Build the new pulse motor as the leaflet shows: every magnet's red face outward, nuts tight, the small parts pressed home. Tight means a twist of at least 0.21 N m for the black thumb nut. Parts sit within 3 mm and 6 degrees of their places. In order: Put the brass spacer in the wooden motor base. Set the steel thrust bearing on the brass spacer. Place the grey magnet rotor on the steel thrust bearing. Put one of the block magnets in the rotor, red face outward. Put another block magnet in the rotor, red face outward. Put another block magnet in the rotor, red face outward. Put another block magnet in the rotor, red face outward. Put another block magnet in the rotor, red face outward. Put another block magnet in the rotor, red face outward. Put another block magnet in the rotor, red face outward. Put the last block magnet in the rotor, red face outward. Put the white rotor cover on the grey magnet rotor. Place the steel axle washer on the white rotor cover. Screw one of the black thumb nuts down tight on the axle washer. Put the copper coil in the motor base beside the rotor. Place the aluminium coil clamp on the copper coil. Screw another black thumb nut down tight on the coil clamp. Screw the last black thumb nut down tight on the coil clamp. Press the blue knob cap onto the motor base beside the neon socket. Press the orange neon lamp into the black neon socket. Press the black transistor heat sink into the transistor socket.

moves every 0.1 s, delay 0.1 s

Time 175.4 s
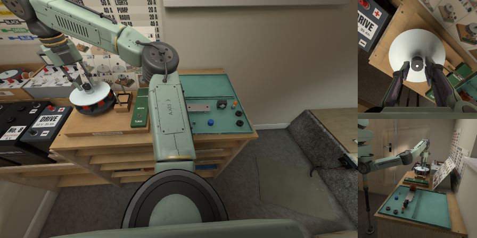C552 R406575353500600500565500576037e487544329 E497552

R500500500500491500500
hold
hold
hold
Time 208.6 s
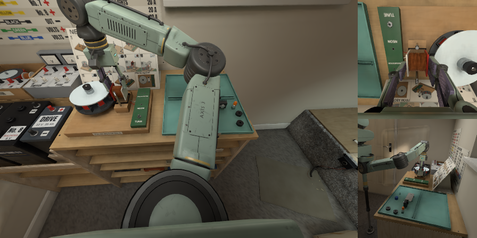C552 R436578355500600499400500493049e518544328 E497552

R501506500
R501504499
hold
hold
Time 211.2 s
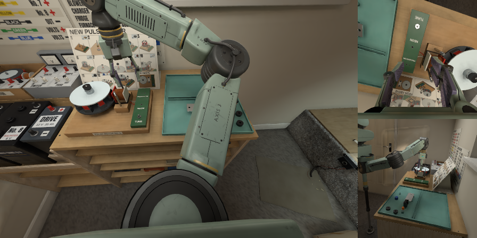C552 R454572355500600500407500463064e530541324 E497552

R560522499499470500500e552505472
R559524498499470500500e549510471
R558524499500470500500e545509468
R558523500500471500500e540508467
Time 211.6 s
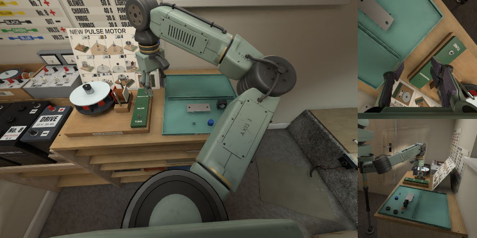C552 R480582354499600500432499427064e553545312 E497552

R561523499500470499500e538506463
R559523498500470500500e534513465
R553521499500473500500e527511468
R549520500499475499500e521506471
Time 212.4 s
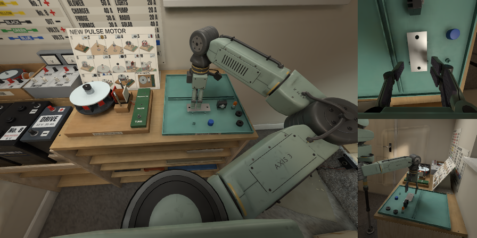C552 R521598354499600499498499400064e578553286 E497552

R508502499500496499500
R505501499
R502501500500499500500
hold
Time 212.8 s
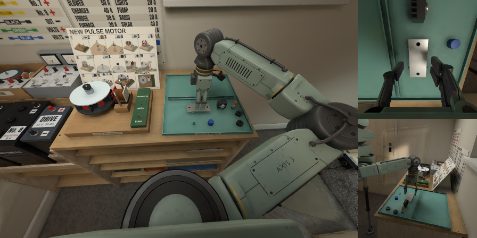C552 R524599354500600499503499400064e579555284 E497552

R500500500
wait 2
R501506499
R501512498500501500500
R501515498
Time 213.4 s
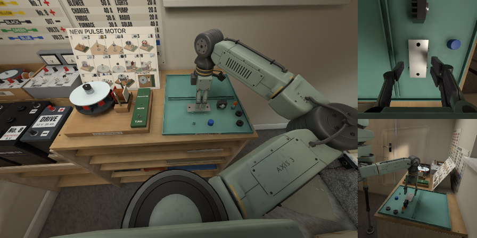C552 R525600353500600499503499400064e580556284 E497552

R500513499
R500508500
hold
hold
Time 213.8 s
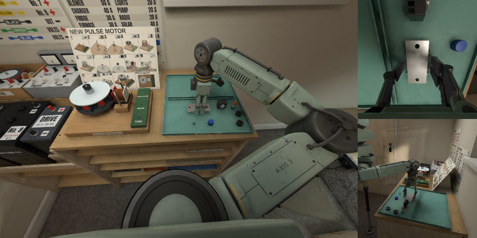C552 R525606353500600499503499400064e580559284 E497552

R500499499501500500474
hold
R500500500500500500500
hold
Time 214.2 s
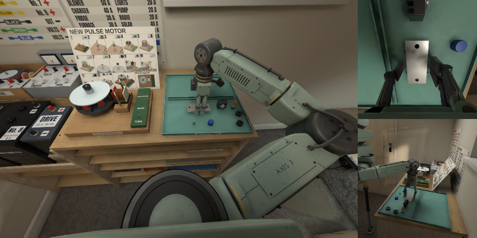C552 R525605353500600500503500400059e581559283 E497552

hold
hold
hold
hold
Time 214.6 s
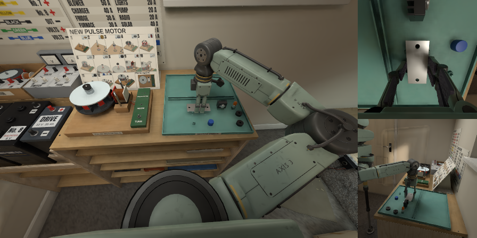C552 R525606353500600500503500400049e581559283 E497552

hold
hold
R500493500
R498484500500501500500e497488501
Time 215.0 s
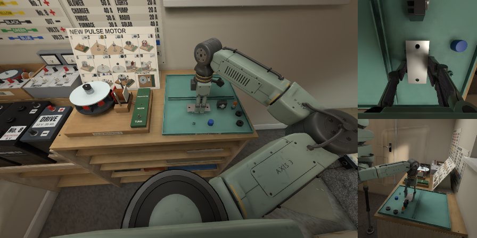C552 R525605353500600500503500400049e581559283 E497552

R488474501500506500500e492480507
R476468502500512500500e487477514
R461470502500519500500e481474521
R448475500500525500500e475472525
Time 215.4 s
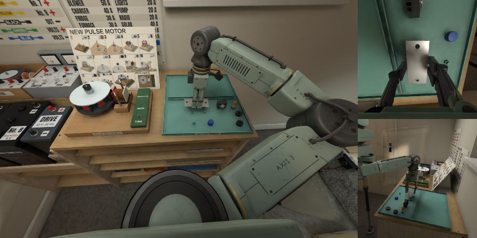C552 R519596353500600500493500400049e577552286 E497552

R442478500500528500500e470470527
R441479502500529500500e466470527
R441480503500530500500e463477530
R441481504500530501500e462488532
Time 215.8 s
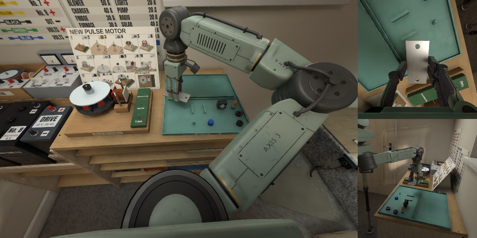C552 R495585354501600500454500411049e564539298 E497552

R440479504500530501500e459496535
R442479503500529500500e457494530
R442479502501530500500e453494528
R444480501501529500500e454493522
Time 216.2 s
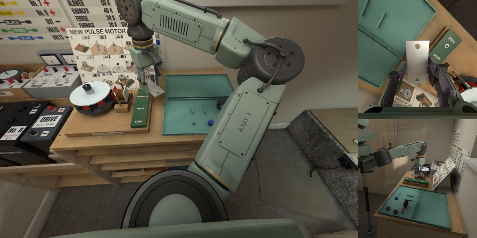C552 R469576355500600499420500440049e546534312 E497552

R447484501501527501500e455490516
R453489501500524500500e458498516
R462495501500519500500e467503513
R471502502501514501500
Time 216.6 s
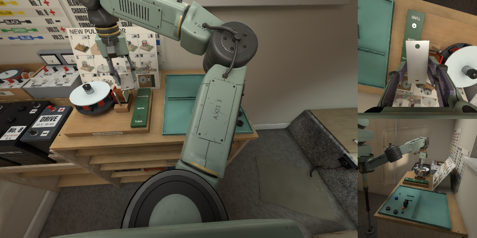C552 R447569355501600499403500476049e526532321 E497552

R483505501501509501500
R490505500500505500500
R495504500500503500500
R497503500
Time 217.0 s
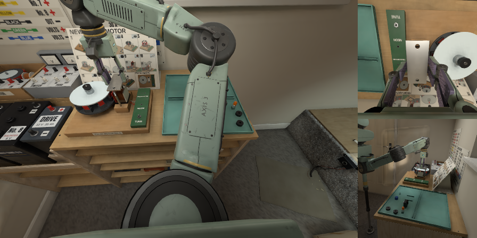C552 R437571356500600499400500492049e518532323 E497552

hold
R499500500
R500500500500501500500
hold
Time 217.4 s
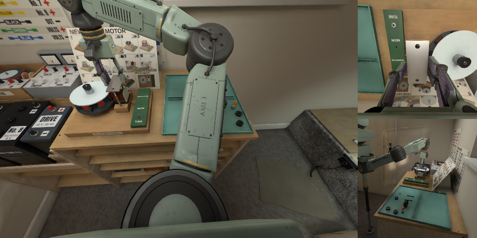C552 R436571356500600499400500493049e518533323 E497552

hold
hold
R500501500
R500502499
R500505499
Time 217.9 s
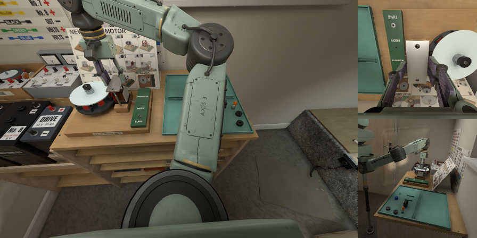C552 R437572356500600499400500494049e518533323 E497552

R500507499
R500509500
R500510500
R500506500
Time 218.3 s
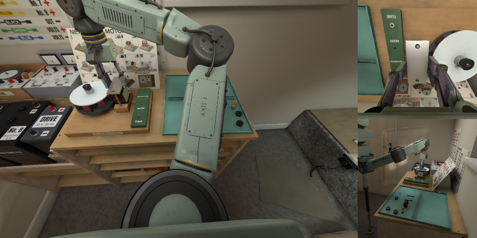C552 R436575355500600500400500494049e519534324 E497552

R500502500
hold
hold
R499500500
R498501500500499500500
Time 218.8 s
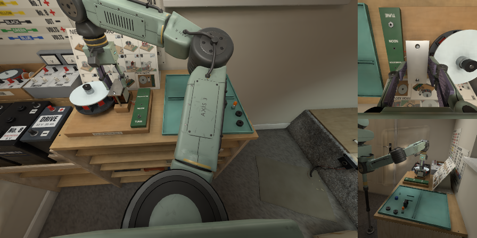C552 R436576355500600499400500494049e519535324 E497552

R499504500
R500507500
R500505500
hold
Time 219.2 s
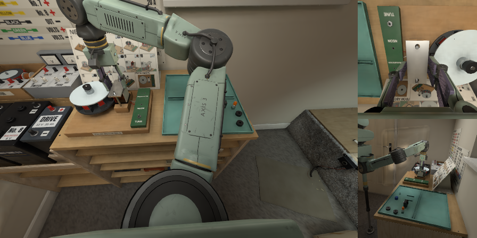C552 R436578355500600500400500493049e519536325 E497552

hold
R500500500
R501497501e500496498
hold
R500498500
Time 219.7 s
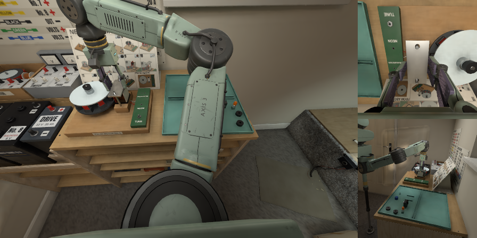C552 R436577355500600499400500493049e519535324 E497552

R500502500
R500505500
R500504500
hold
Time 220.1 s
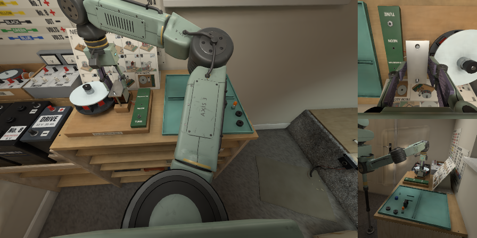C552 R436578355500600499400500493049e519535324 E497552

hold
R500500500
R501501500
hold
R500500500500501500515
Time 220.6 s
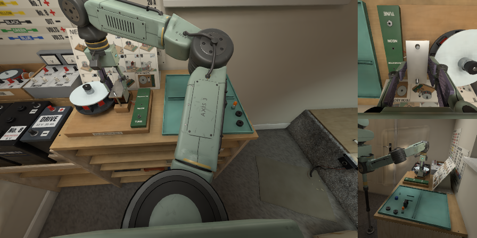C552 R436579355500600499400500493049e519535324 E497552

R500500500500500500510
hold
hold
hold
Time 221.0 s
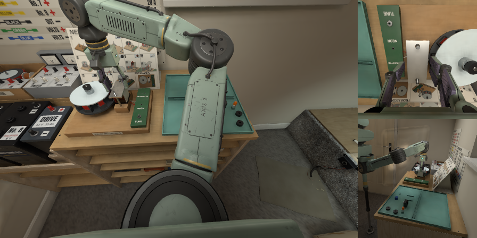C552 R436579355500600499400500493059e519535324 E497552

hold
R500493500
R500485500
R503475499
R509470497500498500484
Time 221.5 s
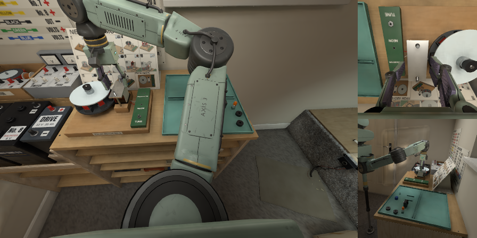C552 R436576356500600499400500493059e519534324 E497552

R520480495500493500500e515492491
R531497494500488500500e529500491
R543510492500485500500e541510491
R552516491500482500500e550517489
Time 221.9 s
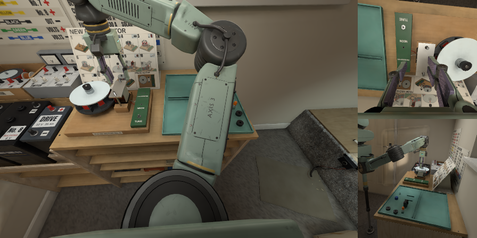C552 R445568354500600500401500483045e525531321 E497552

R557516489500480500500e552521485
R557514488499480499500e550522481
R559515488499480499500e549522476
R560515488499480499500e548511466
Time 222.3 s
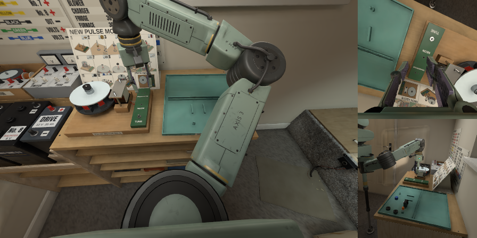C552 R468574349500600500410500456043e547540314 E497552

R560515490499481499500e545504459
R559514491499481500500e541505457
R560515490499480500500e538503452
R560515488500480499500e534508452
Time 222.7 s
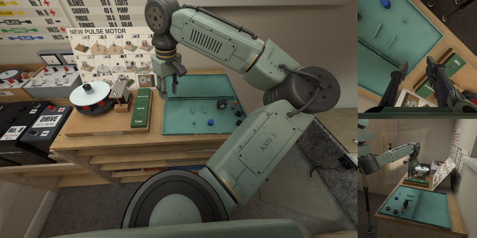C552 R495581344499600500427500432043e568545297 E497552

R559516488500481499500e528507452
R560517489500480499500e525507450
R560516490500480499500e519503451
R558515490499480500500e515505455
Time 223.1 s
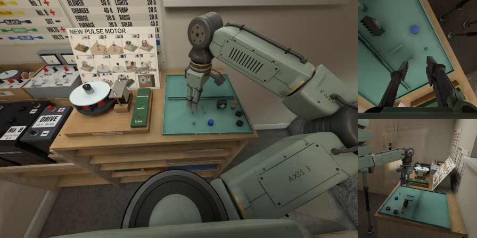C552 R521588339500600500451500413043e581548275 E497552

R558515488499480500500e511503455
R558515488500481499500e510510459
R555512488500481499500e508513465
R549510490500483499500e503502469
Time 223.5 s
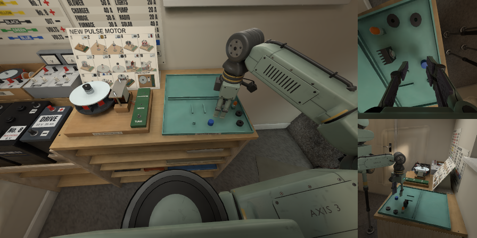C552 R547594334500600500478500402043e587551256 E497552

R540508492500486499500e501498475
R530505493500490499500e501502484
R519504496500493500500e501504491
R512503498500496500500e501504495
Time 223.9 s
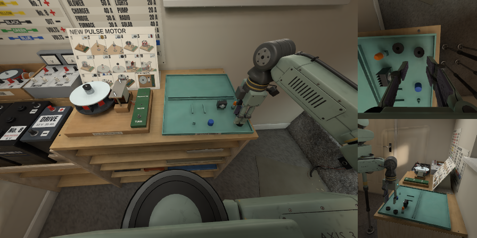C552 R564598331500600500499500400043e588553245 E497552

R507501499500498499500
R505501499500498499500
R503501499
R501500500500500500500
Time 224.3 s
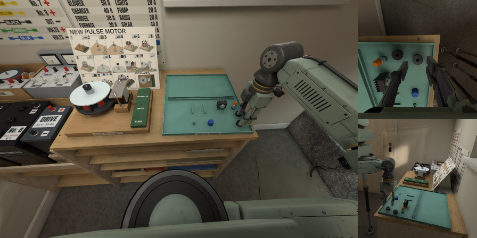C552 R568599330500600500504500400043e588554243 E497552

hold
hold
hold
R500508500
R500515500500499500500
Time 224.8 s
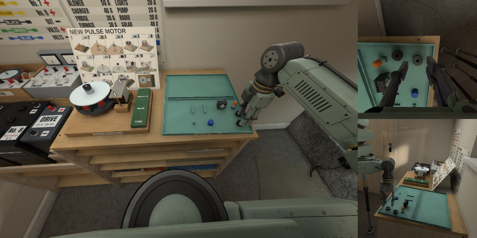C552 R569599330500600500504500400043e588554243 E497552

R500518500
R499516499
R499510499
hold
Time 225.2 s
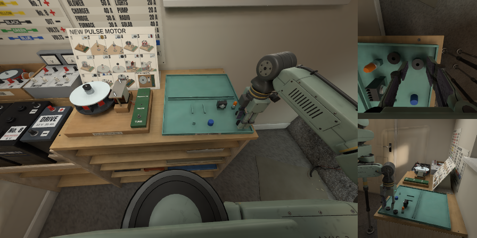C552 R568606330500600500505500400043e589558243 E497552

hold
R500500500500500500474
hold
hold
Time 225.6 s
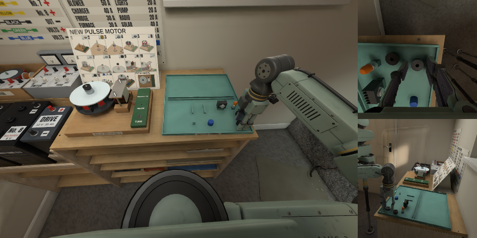C552 R568607330500600500505500400042e589559243 E497552

hold
hold
hold
hold
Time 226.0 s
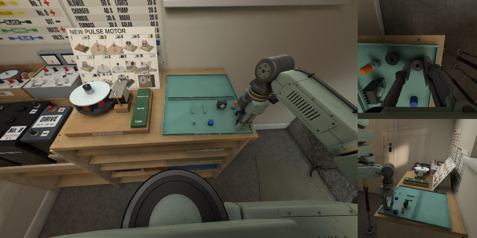C552 R568607330500600500505500400028e589559243 E497552

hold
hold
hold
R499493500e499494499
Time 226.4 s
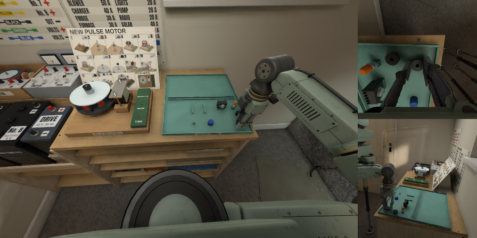C552 R568607330500600500505500400028e589559243 E497552

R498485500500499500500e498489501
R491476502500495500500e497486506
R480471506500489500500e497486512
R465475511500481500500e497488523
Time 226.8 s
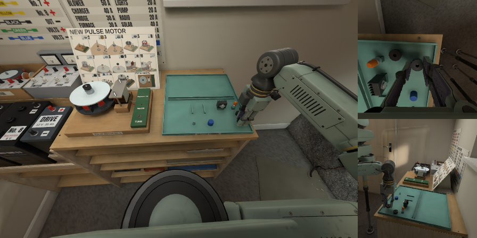C552 R566601330500600500508500400028e589555244 E497552

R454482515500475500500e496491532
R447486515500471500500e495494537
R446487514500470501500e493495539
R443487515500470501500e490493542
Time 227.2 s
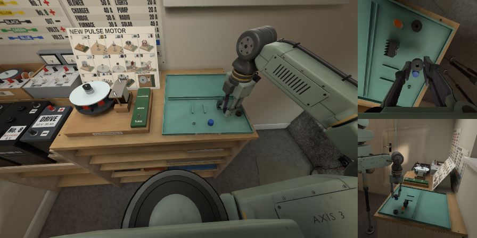C552 R548592335501600500543500410029e587550257 E497552

R442487515500470500500e486493546
R441487516500469500500e482494549
R445488516500470501500e479495547
R445488515500470501500e475494546
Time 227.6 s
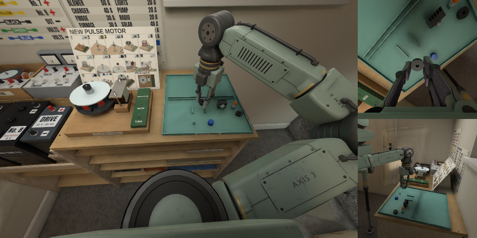C552 R522586342501600500579499439028e580547277 E497552

R443486514500469501500e471494546
R442487514500469501500e467494545
R443487515500470501500e463495544
R442488516501470501500e459497543
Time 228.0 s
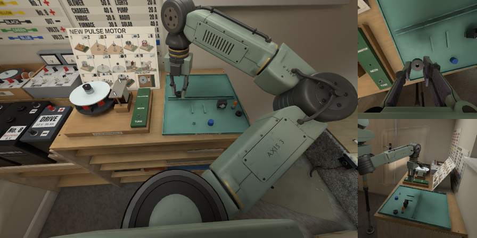C552 R498580348500600499598500480028e568544297 E497552

R443489515501470500500e456497539
R443488516501469500500e452496536
R444487518501470501500e451496531
R444488518501471501500e448497527
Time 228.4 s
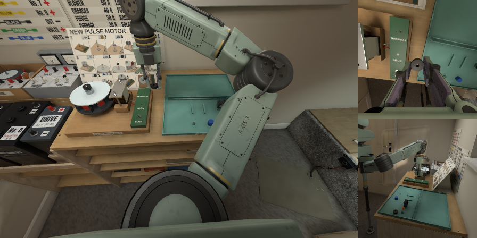C552 R472575355501600499596499527028e547542315 E497552

R444489517501471501500e445497524
R448492515501473501500e450498518
R455496513501477500500e455499513
R468500510501483500500e467501508
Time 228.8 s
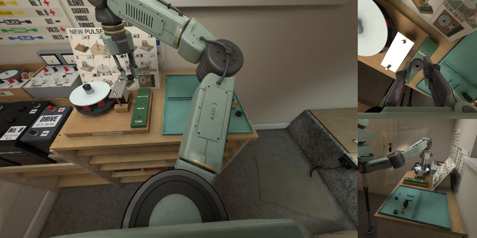C552 R448570362500600499575500566028e524541326 E497552

R478502507501488501500
R487503505501492501500
R493504503500495500500
R496504502500497500500
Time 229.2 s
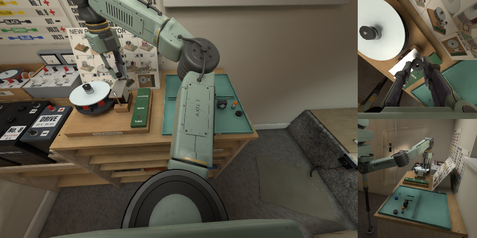C552 R437570365500600500560500580028e512541328 E497552

hold
hold
R500500500
hold
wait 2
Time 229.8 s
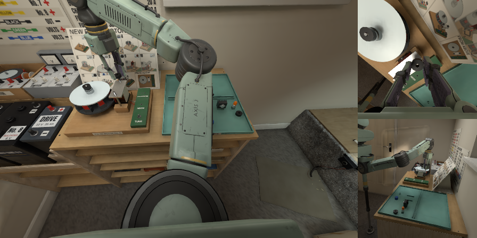C552 R436571366500600500558500581028e511542329 E497552

hold
R500501501500499500500
R499502501
R499504501
R500506500
R500507500
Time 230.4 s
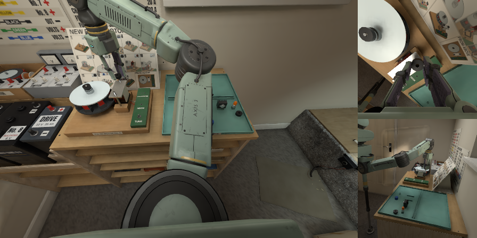C552 R435572366500600500557500582028e511543329 E497552

R500500500
hold
hold
hold
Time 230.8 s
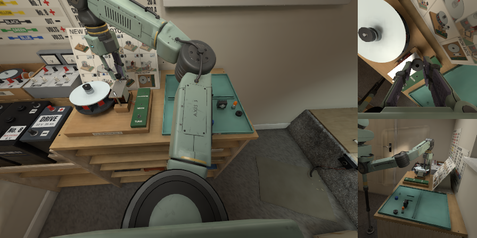C552 R435572366500600500557500582028e511543329 E497552

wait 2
R501500500
R502499499
R502500499
R501502499
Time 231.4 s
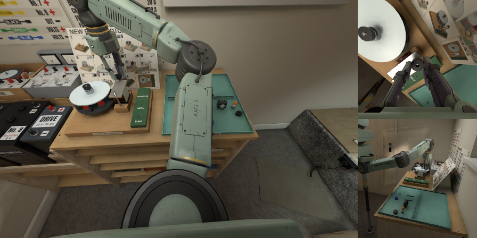C552 R436572366500600500557500582028e512543329 E497552

R500504500
R500500500
hold
hold
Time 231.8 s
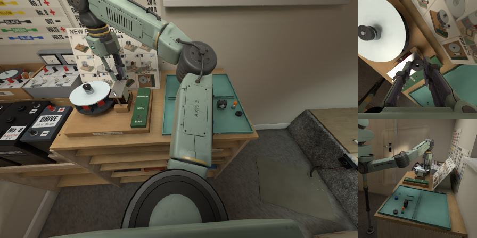C552 R436573366500600500557500582028e512543329 E497552

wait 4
R500501500
hold
R500502500
hold
R501502500
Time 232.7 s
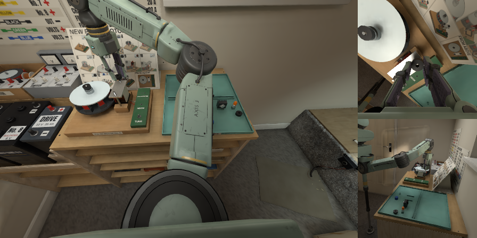C552 R436573366500600500557500582028e512543329 E497552

R500501500
R500501500
R500502500
hold
